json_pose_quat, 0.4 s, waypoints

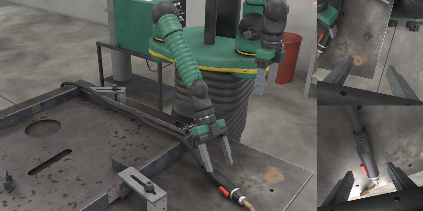R 522 266 829, 28 47 -84, -87 50 0, 72. L 326 337 1051, 0 0 -100, -98 18 0, 73. Base. Camera 1452 602 1567, -75 -46 -47, -51 86 -2
{"right": {"position": [0.522, 0.266, 0.829], "rotation": [0.249, -0.479, 0.830, 0.141], "gripper": 0.072}, "left": {"position": [0.326, 0.337, 1.051], "rotation": [0.001, 0.640, -0.768, 0.002], "gripper": 0.073}, "base": [0.000, 0.000, 0.000]}

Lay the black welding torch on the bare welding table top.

{"right": {"position": [0.508, 0.244, 0.907], "rotation": [0.244, -0.481, 0.830, 0.140]}, "left": {"rotation": [0.000, 0.640, -0.768, 0.002]}}
